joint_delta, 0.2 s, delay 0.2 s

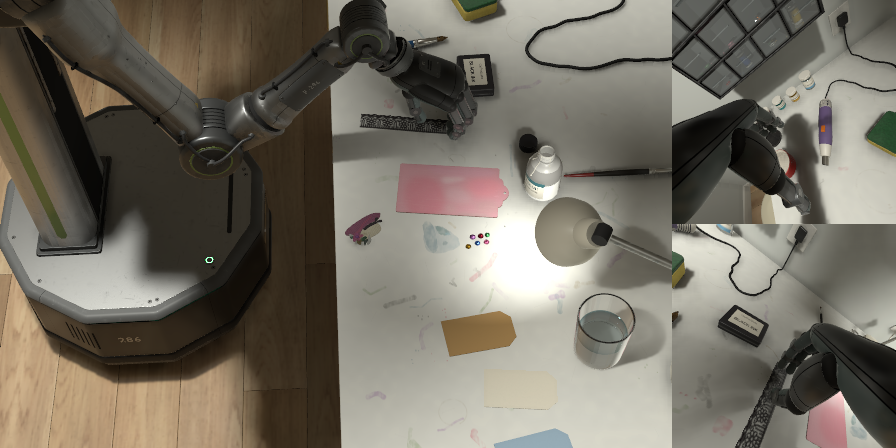R joints 23 2 110 -4 -96 11, 646 -227 27, -1 0 -100, 99 -11 -1, 33, tips 18 30 148, 25 81 149, 5 82 149, -15 82 145, -33 85 130. L joints 44 19 103 16 -108 16, 729 266 203, 0 0 -100, -100 0 0, 114, tips 18 13 147, 25 -124 148, 5 -125 149, -15 -125 145, -33 -123 122. Torso joints 670. Camera 537 -1415 1488, -4 56 -83, 100 -3 -6

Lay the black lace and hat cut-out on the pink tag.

R494498495498512499501t500500500i500501500m500500499r500500500l500500500
